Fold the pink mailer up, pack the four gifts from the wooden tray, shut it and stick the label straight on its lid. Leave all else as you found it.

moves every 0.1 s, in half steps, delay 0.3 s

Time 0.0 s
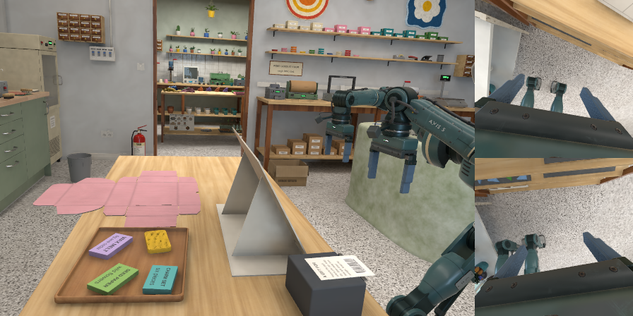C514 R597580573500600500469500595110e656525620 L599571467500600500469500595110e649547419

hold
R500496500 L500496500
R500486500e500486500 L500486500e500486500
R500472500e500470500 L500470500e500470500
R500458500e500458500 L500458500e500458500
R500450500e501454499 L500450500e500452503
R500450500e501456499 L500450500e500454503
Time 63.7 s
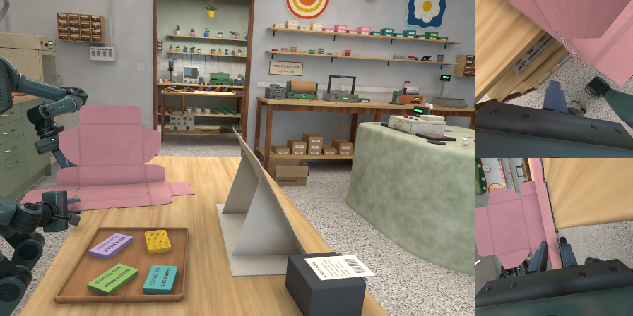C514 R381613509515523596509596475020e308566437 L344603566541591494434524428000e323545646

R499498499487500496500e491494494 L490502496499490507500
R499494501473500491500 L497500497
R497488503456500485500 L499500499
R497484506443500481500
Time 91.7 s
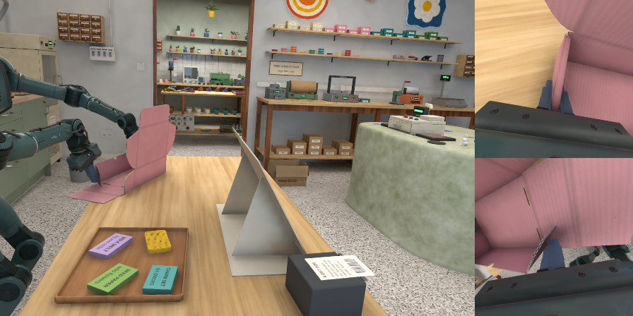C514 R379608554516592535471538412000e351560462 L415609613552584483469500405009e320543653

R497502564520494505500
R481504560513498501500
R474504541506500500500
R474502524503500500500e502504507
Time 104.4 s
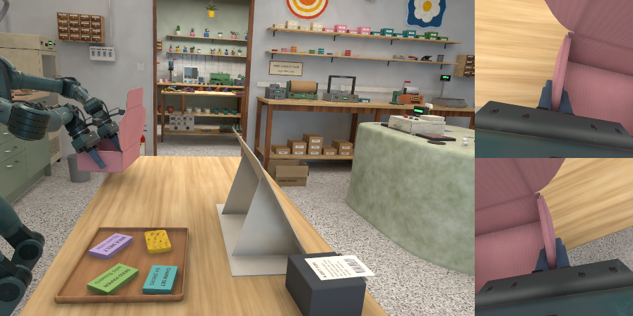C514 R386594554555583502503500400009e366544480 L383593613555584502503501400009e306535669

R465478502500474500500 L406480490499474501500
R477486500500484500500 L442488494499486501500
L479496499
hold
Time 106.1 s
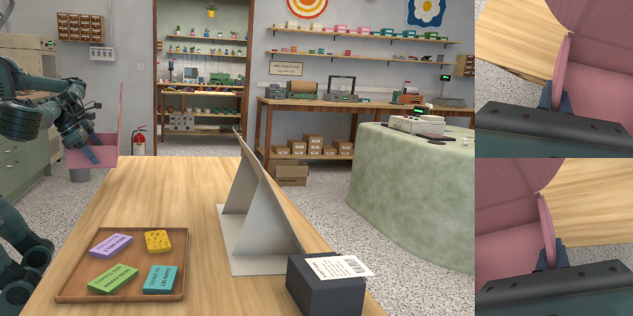C514 R387587540553583515527500404009e373540458 L370586596553584515526500403009e318534660

B520464486
B519465486
B518467487
B516470488
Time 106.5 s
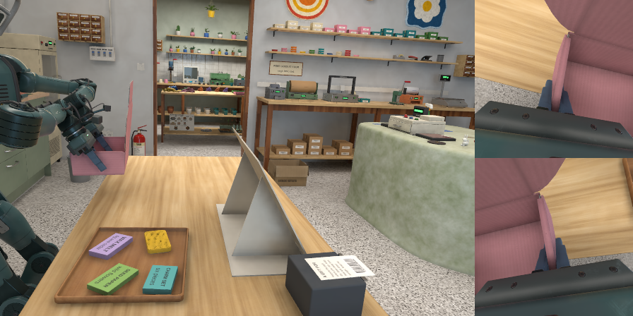C514 R399587522554583513522500403009e382540441 L385586579553584512522500402009e336534645

B514473489
B512477491
B510482493
B508487495
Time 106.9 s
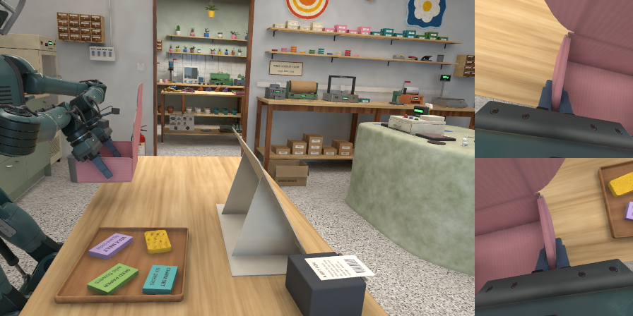C514 R410587505554583511518500402009e389540425 L398586562554584510518501402009e351534631

L499500501499502501500 B505492497
hold
hold
hold
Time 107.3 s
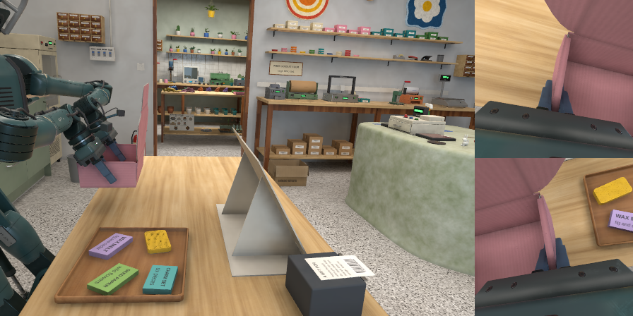C514 R415587495554583509516500401009e393540415 L405586553554584509516501401009e360534622

L501502501
hold
hold
R548522508500500500500 L545522505500500500500
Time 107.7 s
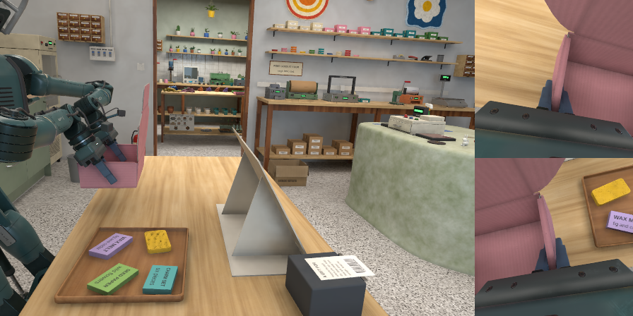C514 R416587494554583509516500401009e393540415 L405586552554584509516500401009e361534621

R592544514 L591542510
R603554514 L601552511
R588548510e509510522 L586548509e518514478
R564544506 L564544506e515510481
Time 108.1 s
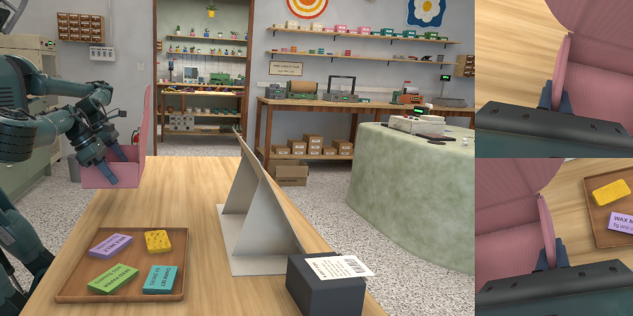C514 R420589495555583509517500401009e393540415 L409588553554584509516500401009e361535621

R547542504 L548542505
R530542501 L534544502
R518540501 L523544502
R511534500 L516536501
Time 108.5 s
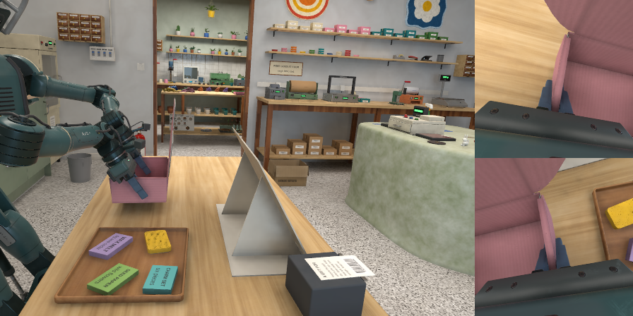C514 R438600497554584510517501402009e394543419 L427599555554584510517501401009e365538616

R508526500500502500514 L510526501500500500514
R504512499500500500506 L506514500500500500506
R501508499
hold
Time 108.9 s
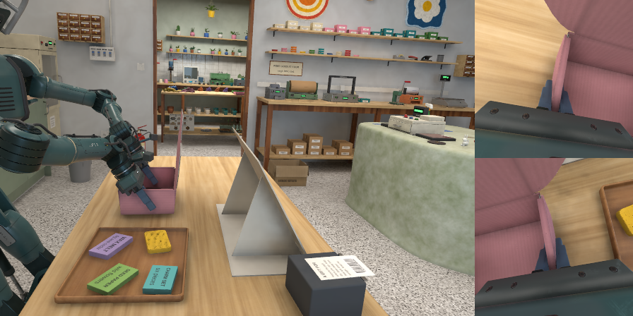C514 R443608498554584509516500401009e394547421 L433607555554584509516501401009e366543614

R501508499500500500515 L503506500500500500515
hold
R501508499500500497500
hold
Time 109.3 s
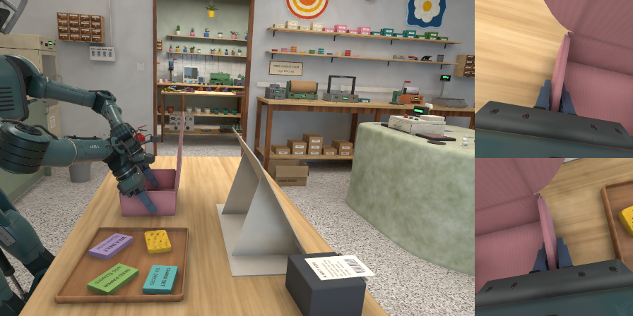C514 R444609498554584509517500401015e394547422 L433609555554584509516500401015e366543613

hold
hold
R486486497 L489484500
R470462496 L472458498
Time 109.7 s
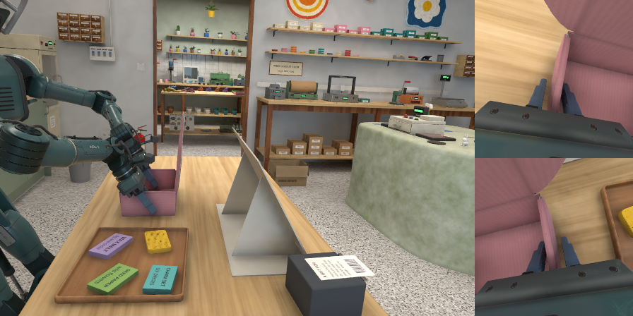C514 R444609498554583509517500401030e394547422 L433609555553584509516500401030e366544613

R457432495e500470477 L457432495e490468521
R450418488500498500500e497460472 L448420494e492460523
R450424471500490506500e487456454 L443424492e489464520
R457438450496478513508 L442436494500500500492e488472519
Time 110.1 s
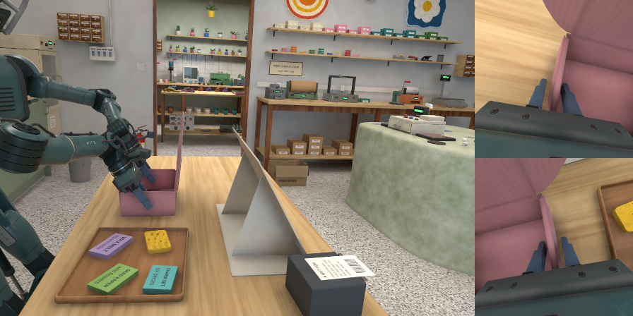C514 R440604497554583509517500401030e394546420 L429603555553584509516500401030e365542615

R475470417488458519500 L441458507500502503500e478478526
R491498391481442526513e433450402 L441478521500506508488
R500514380479434527500e432452418 L443490533499510513500
R504520384478430526500e445464441 L446494545497512514500
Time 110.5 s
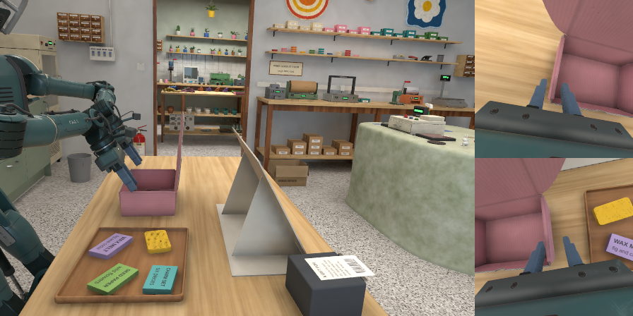C514 R430589489548587514528499404038e391537410 L416588554554584508516500401024e362535620

R505524385475428526511 L444496555499514516495
R507526384474428524500 L435494576499518521500
R507528387475430523509 L425492603498522528496
R503522419482450516500 L423494626496528533500
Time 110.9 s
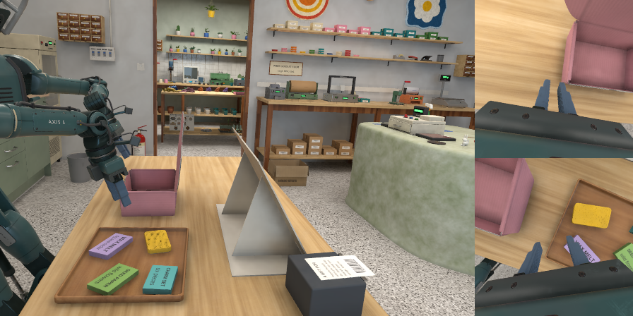C514 R430592464523596517571495430053e378528393 L404585562547588504508500400012e352531629

R502512458489472509500 L423498640496532538495
R501506484494488503500 L420500657495536543500
L422498658495536543500
L449496601496524527500
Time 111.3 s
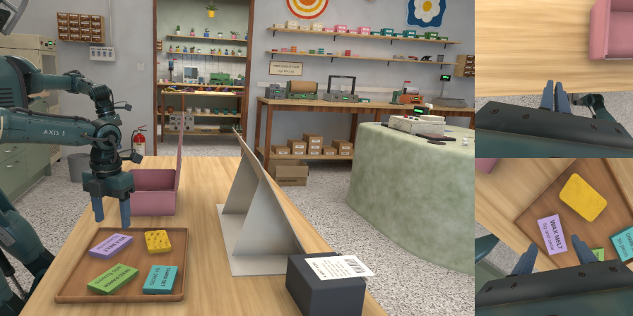C514 R431597444503600508594500466067e374527390 L388584585527596496490498401001e324527641

R500500500 L481498537
hold
L501502501
hold
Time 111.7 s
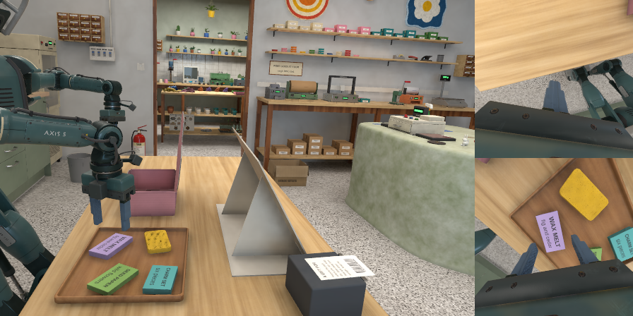C514 R431598443502600506595500469067e374527390 L375583611503599489471490405000e303525642

hold
hold
R499500501 L499500501501500501500
hold
hold
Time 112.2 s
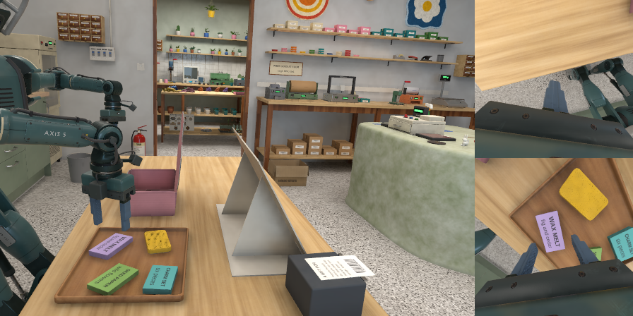C514 R431598443502600506595500469067e374527390 L376584611502599490471491405000e303525642

hold
R494530503500500500503
R490558504
R490562504500500500495
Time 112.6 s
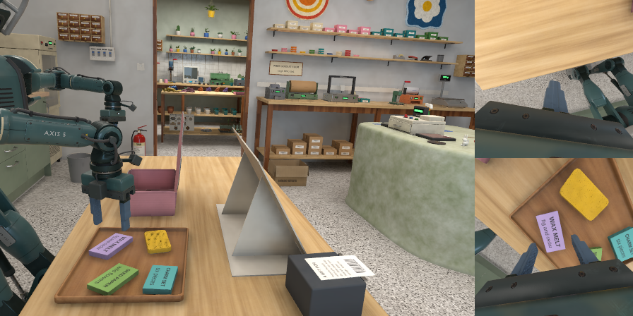C514 R431598443502600506595500469067e374527390 L375584611502600490471491405000e303525643

R497548503
R499534501
R499522501
R497512500
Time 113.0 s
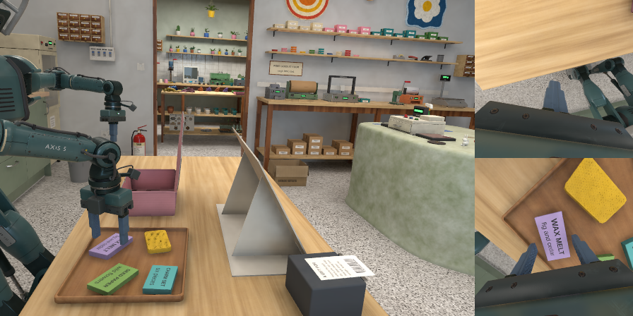C514 R429608444502600506595500468065e375530391 L375584611502600490471491405000e303525643

hold
hold
R500498500500500500486
hold
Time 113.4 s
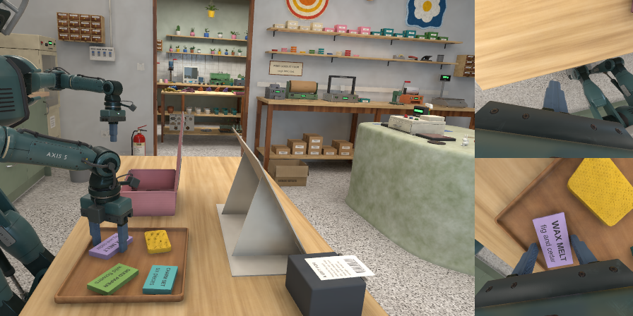C514 R429612444502600506595500469065e375532392 L375584611502600490471491405000e303525643

hold
hold
R500500500500500500490
R501500499500500500490
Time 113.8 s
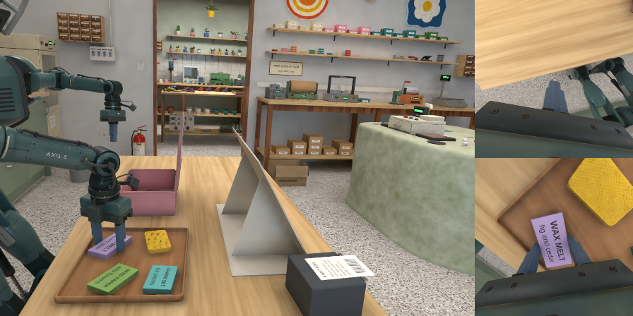C514 R429612444502600506595500469052e375532392 L375584611502600490471491405000e303525643

R501496499500500500490
R500482500e499490499
R501462501e500478497
R503440500e497474494
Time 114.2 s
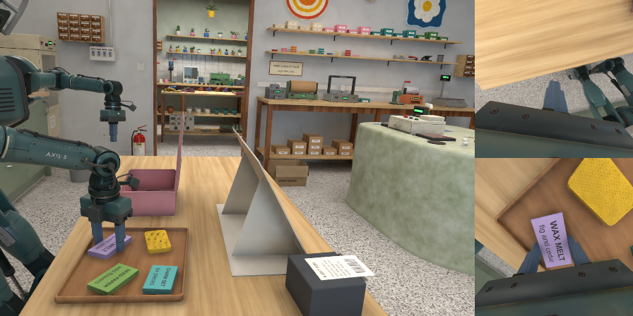C514 R429612444502600506595500469051e375532392 L375584611502600490471491405000e303525643

R500428500e491480492 Le500498500
R500448500
hold
hold
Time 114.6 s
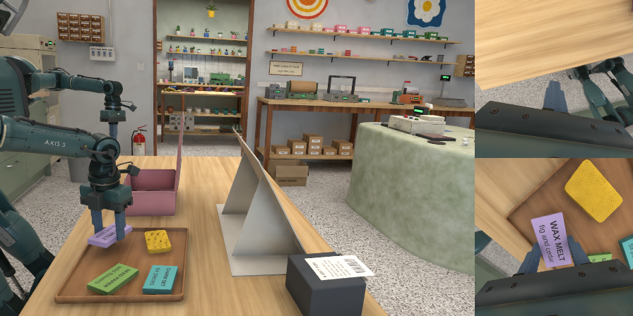C514 R429603444503600506595499469051e375529391 L375584611502600490471491405000e303525643

hold
R509484551500518500500
R517468600500534500500
R522462624499540501500 L501502501
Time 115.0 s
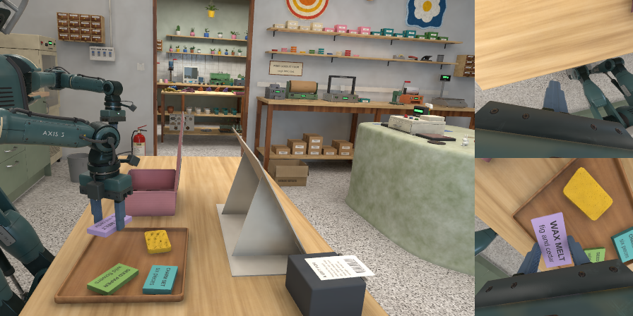C514 R429598444502600506595500469051e374527390 L375584611502600490471491405000e303524643

R523466623500542500500
R516474619501542499500e565492585
R508482619501540499500e557490585
R502490624500542500500e554492597
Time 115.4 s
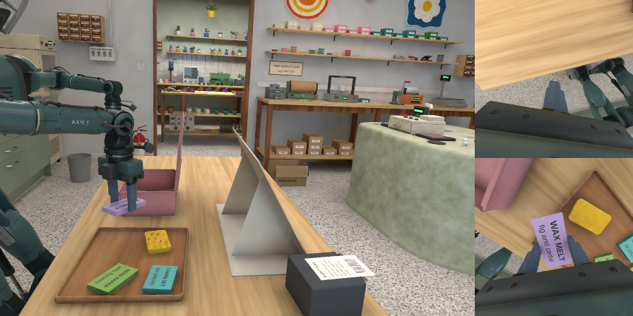C514 R433592464503600505585500447051e384527399 L375584611502600490471491405000e303524643

R498496629500544500500
R497498641501548499500
R495500651501550499500
R490500652501550499500e521504643
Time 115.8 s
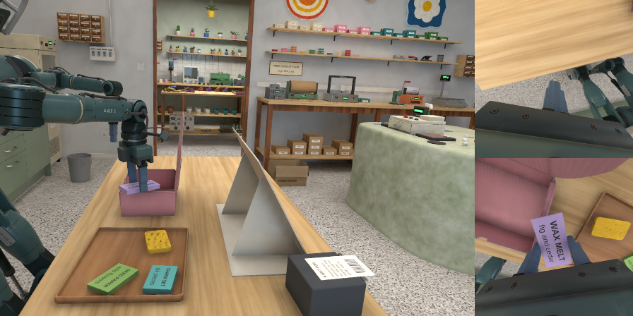C514 R435589491504600503564500423051e397525419 L375584611502600490471491405000e304524643

R488502639501546499500e506500634
R492504609501536499500
R497510578501524499500
R502536541501512499500
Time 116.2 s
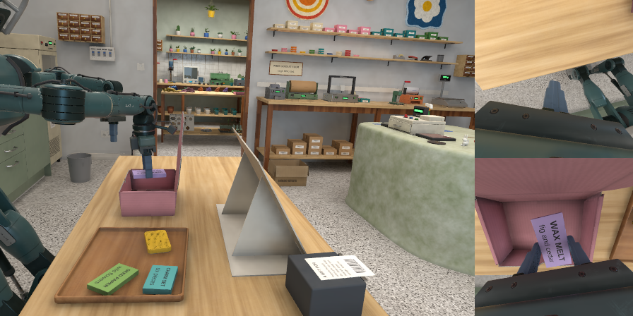C514 R433589522506600501532499405051e405526447 L376584611502600490471491405000e303524643

R506568514
R506584503
R504582501
R500564500500500500500e493528507
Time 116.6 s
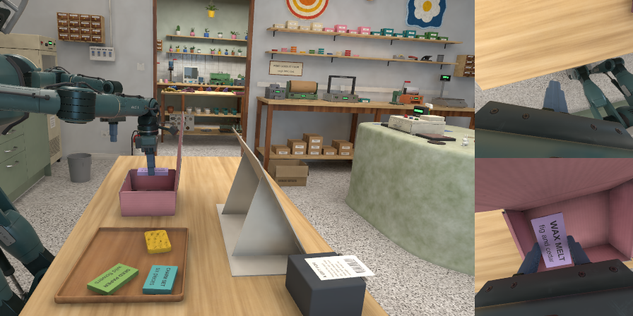C514 R433594536506600500517499401051e403529466 L375584611502600490471491405000e304524643

R499544501500500500507
R500522500
R500512500500500500514
R501504499500500500512
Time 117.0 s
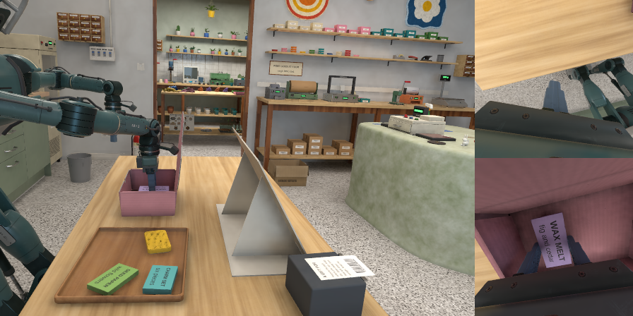C514 R433610537506600500517499401051e402538468 L375584611502600490471491405000e303524643

hold
hold
hold
hold
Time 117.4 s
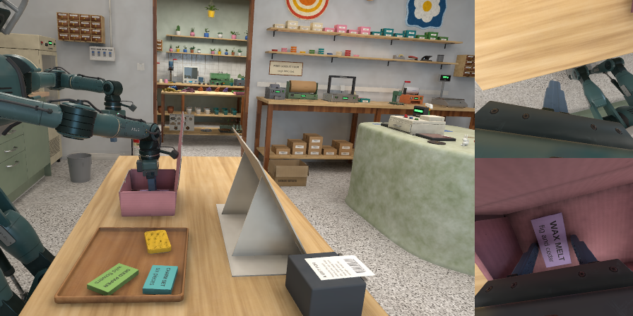C514 R433612537506600501517499402063e401539469 L375584611502600490471491405000e303524643

R500466497
R500430497
R497398494
R493390487500502500500e512438476
R492424468501510501500
R493470444500520503500
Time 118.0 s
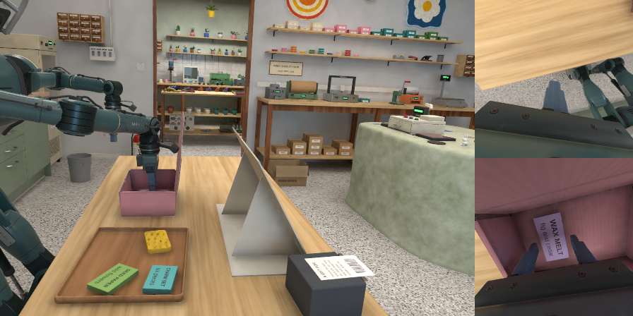C514 R434605536507600501517500401063e402536467 L375584611502600490471491405000e303524643

R497498405501538504500
R501500376503554506500
R506500356504564507500e488494366
R512500350503568508500
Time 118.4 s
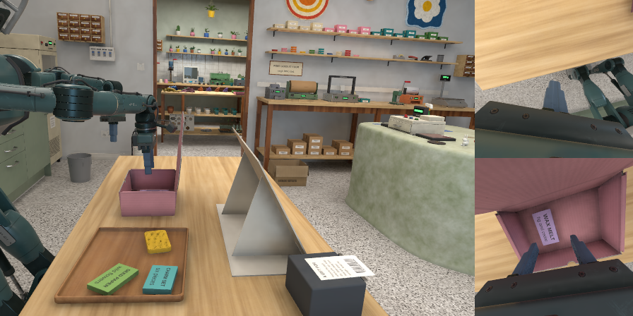C514 R432589529506600501510500400063e405527458 L375584611502600490471491405000e303524643

R522500357503566508500
R532500369502560507500
R539508385502556507500
R545516393503554506507e474502447
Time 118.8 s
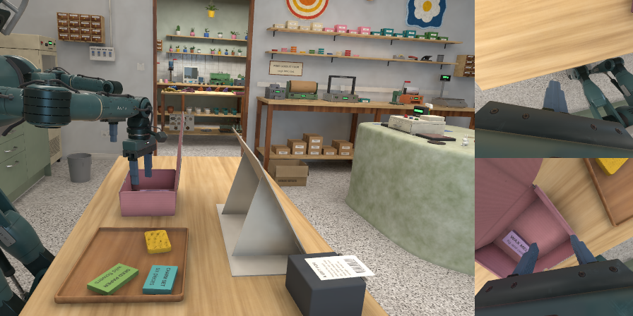C514 R433589500503600502466502406063e402526431 L375584611502600490471491405000e303525642

R552524397501552504500
R561532400501552504500
R566538403503554506500
R566536408501550504500
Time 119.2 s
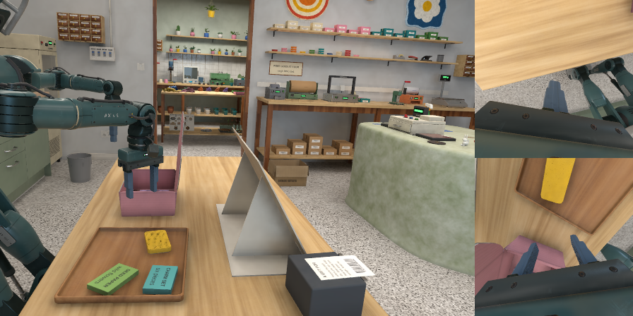C514 R440590475499600504429502429068e395527414 L375584611502600490471491405000e303524643

R543522441501532501500
R515508481
hold
hold
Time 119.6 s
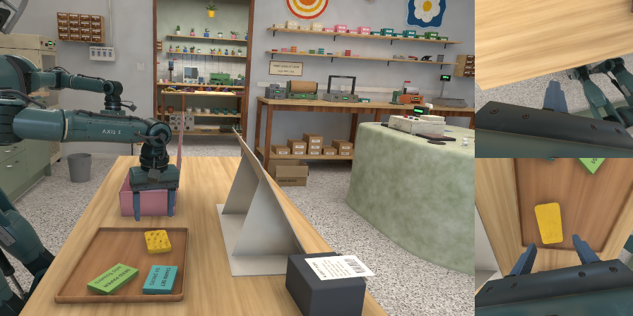C514 R453598453497600507408499462070e392531411 L375584611502600490471491405000e303524643

hold
hold
R497528506500500500503
R496556510e507514513
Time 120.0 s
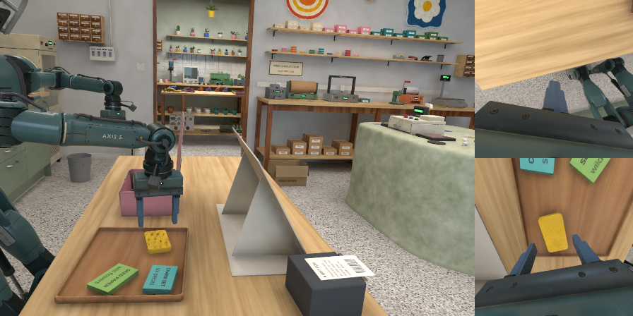C514 R455599451497600507406500466070e392532411 L375584611502600490471491405000e303524643

R496560507499500501496e504518513
R499544504
R499530501
R499520501
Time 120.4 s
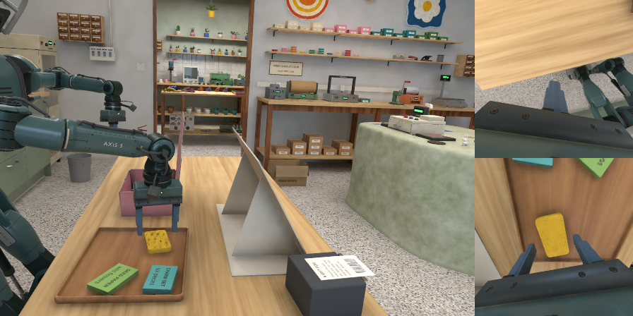C514 R455606452497600507406499466073e393533412 L375584611502600490471491405000e303524643

hold
hold
R501500499501500499485
hold
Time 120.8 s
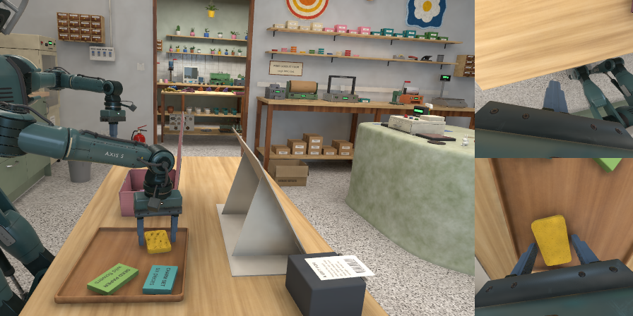C514 R454612453497600507406499466068e393537414 L375584611502600490471491405000e303524643

R499500499500500500500
hold
hold
R500500500500500500490
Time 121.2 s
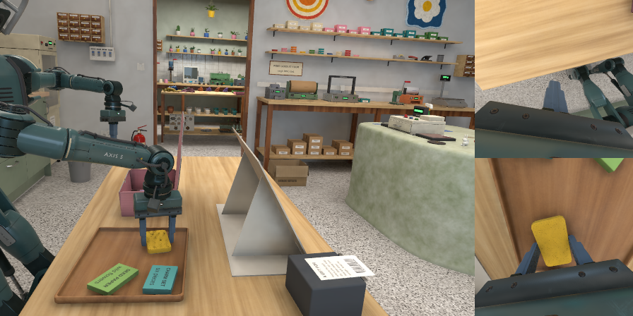C514 R455612452497600507406500466056e393537413 L375584611502600490471491405000e303524643

R500500500500500500490
R500496500500500500490
R500482500
R499462501
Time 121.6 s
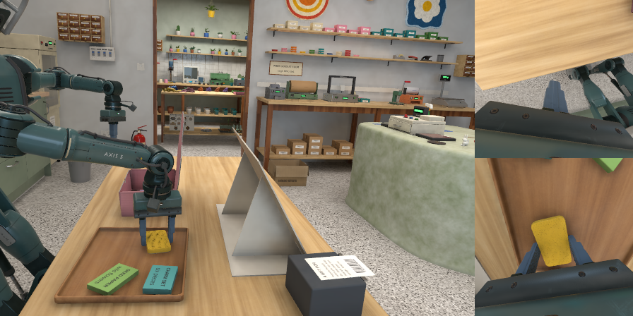C514 R454612452497600507406500466055e393537413 L375584611502600490471491405000e303524643

R500440503
R501428501
R501450501
hold
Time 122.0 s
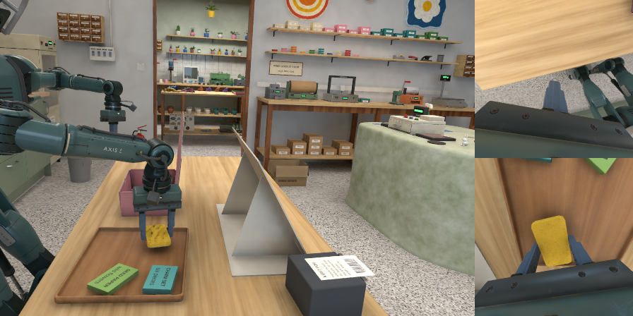C514 R454607453497600507406500466055e393535412 L375584611502600490471491405000e303524643

hold
hold
R464480540500468500500
R431464583500436500500e501476499
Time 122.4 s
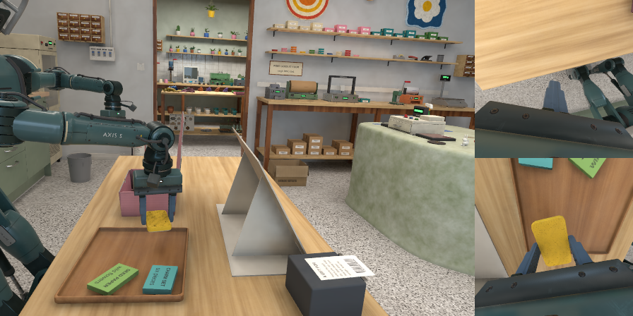C514 R455598453497600507406500466055e393531411 L375584611502600490471491405000e303524643

R425460600499424499500
R432470601499424501500
R444480607500426503500
R457486614501426501500
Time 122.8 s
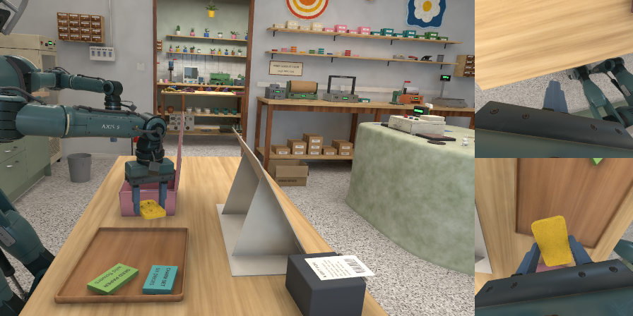C514 R446593464496600505420500440055e393529411 L375584611502600490471491405000e303524643

R471492628501420501500
R482500636500418500500e537496617
R498504626500426500500
R507508605501438499500
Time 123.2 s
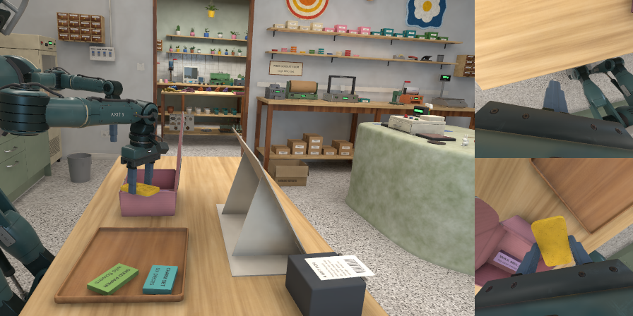C514 R435589488493600502465500406055e398528421 L375584611502600490471491405000e303525643

R511536563501464499500
R512566525
R511582505
R507582501
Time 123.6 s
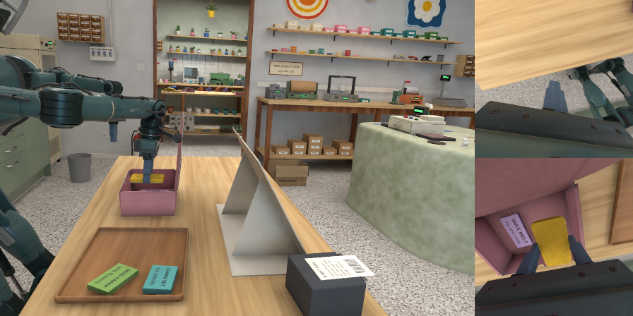C514 R435591513493600498516499401055e404528445 L375584611502600490471491405000e303524643

R503566503500500500500e495528514
R501546501500500500506
R501524499
R500512497500500500515
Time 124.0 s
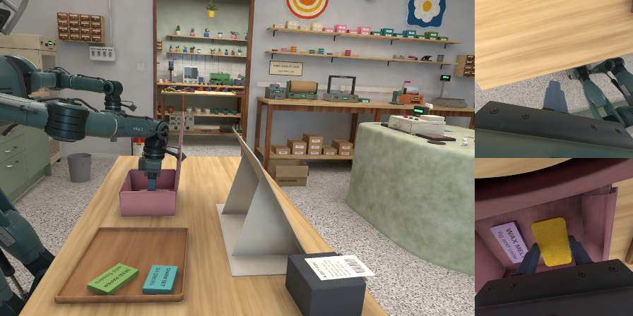C514 R437608515493600498517499401055e404537452 L375584611502600490471491405000e303524643

R501502499500500500511
hold
hold
hold
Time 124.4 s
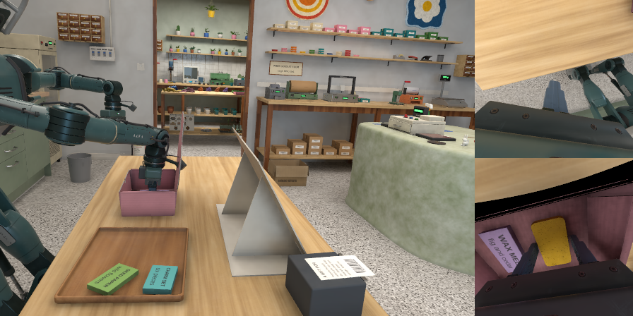C514 R437613515492600498517499401068e403539453 L375584611502600490471491405000e303524643

hold
R500466500
R500428500
R496394493
R488386483500498500500e505440463
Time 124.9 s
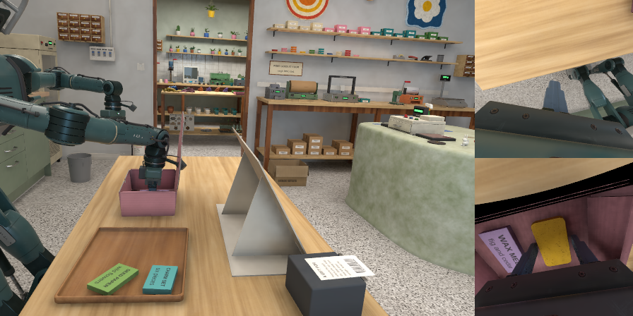C514 R437612515492600498517499401066e403540453 L375584611502600490471491405000e303524643

R489422456501490499500e502454446
R493472424501482499500e493480421
R498498390501472499500e483492397
R504498367503464497503
